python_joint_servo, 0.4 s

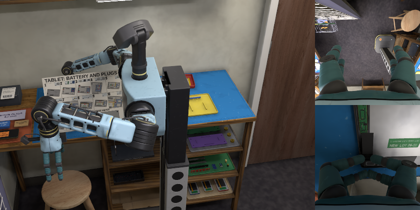R joints 14 73 -30 71 -98 71 -12, 392 -557 862, 0 7 -100, -100 -1 0, 9, tips 19 -12 109, 19 13 109, -19 6 107, -19 -6 107. L joints -1 120 20 96 123 -103 106, 387 408 1290, 0 0 -100, 0 -100 0, 112, tips 19 66 131, 19 -66 131, -19 -66 131, -19 66 131. Torso joints 789. Base. Camera 207 1409 2227, -13 -80 -59, -99 16 1
right.servo_j([0.236, 1.266, -0.518, 1.238, -1.702, 1.241, -0.216])
right.gripper.move(0.009)
right.move_thumb(0.019, -0.012, 0.109)
right.move_index(0.019, 0.013, 0.109)
right.move_middle(-0.019, 0.006, 0.107)
right.move_ring(-0.019, -0.006, 0.107)
left.servo_j([-0.009, 2.102, 0.353, 1.680, 2.154, -1.805, 1.850])
left.gripper.move(0.112)
left.move_thumb(0.019, 0.066, 0.131)
left.move_index(0.019, -0.066, 0.131)
left.move_middle(-0.019, -0.066, 0.131)
left.move_ring(-0.019, 0.066, 0.131)
torso.move(0.789)
base.move(0.000, 0.000, 0.000)

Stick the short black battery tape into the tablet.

right.servo_j([0.235, 1.278, -0.514, 1.244, -1.693, 1.249, -0.217])
right.gripper.move(0.000)
right.move_thumb(0.019, -0.007, 0.106)
right.move_index(0.019, 0.003, 0.102)
right.move_middle(-0.019, 0.000, 0.103)
right.move_ring(-0.019, 0.000, 0.104)
